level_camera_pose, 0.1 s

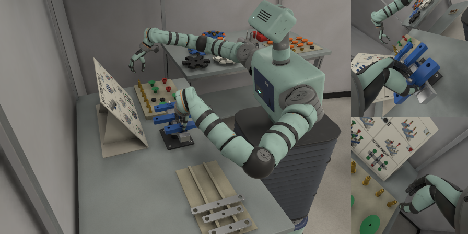R -223 646 1342, 0 100 0, -95 0 -30, 30, tips 13 18 104, 18 60 105, 4 61 105. L 7 640 836, 0 100 1, 31 1 -95, 24, tips 13 -20 104, 18 -57 105, 3 -57 105. Base. Camera 750, -2 58 81, 100 3 0
R444661586500600500405500470030t500500500i500500500m500500500 L502660459500600501531501405024t500500500i500500500m500500500 B500500500

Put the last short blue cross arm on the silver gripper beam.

L502662459500600501531501405010t503473490i499518494m500509497
